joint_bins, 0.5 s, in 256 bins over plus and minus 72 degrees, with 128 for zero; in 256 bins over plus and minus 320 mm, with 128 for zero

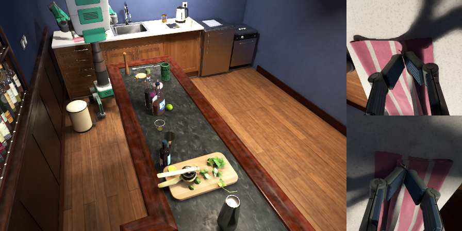R joints 95 12 67 74 -60 -84 -39, 498 -84 944, -38 -2 -93, -92 -5 38, 3. L joints 117 7 27 85 -24 -62 -58, 486 175 944, -38 -2 -92, 92 5 -38, 3. Torso joints 382. Base. Camera -2947 513 2069, 69 -38 -62, -49 -87 -1

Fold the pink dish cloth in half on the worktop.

126 127 127 124 127 129 126 40 125 128 128 124 128 128 127 41 128 128 128 128
